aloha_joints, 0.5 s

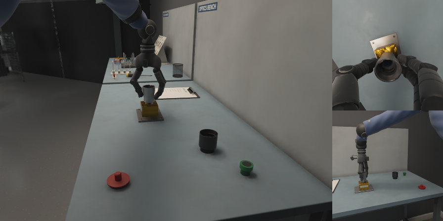R joints -18 145 -3 98 -51 46 -149, 682 -627 957, 0 0 -100, 5 -100 0, 49, tips 0 -36 176, 15 35 178, -15 36 179. Torso joints 420. Base. Camera -209 -893 1244, 91 19 -37, 21 -98 1
[-0.308, 2.524, -0.049, 1.713, -0.883, 0.800, -2.607, 0.32, 0.000, -0.036, 0.176, 0.015, 0.035, 0.178, -0.015, 0.036, 0.179, 0.420, 0.000, 0.000, 0.000]

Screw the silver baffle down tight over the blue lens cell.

[-0.308, 2.512, -0.033, 1.710, -0.909, 0.795, -2.599, 0.27, 0.000, -0.031, 0.176, 0.015, 0.029, 0.177, -0.015, 0.030, 0.178, 0.420, 0.000, 0.000, 0.000]
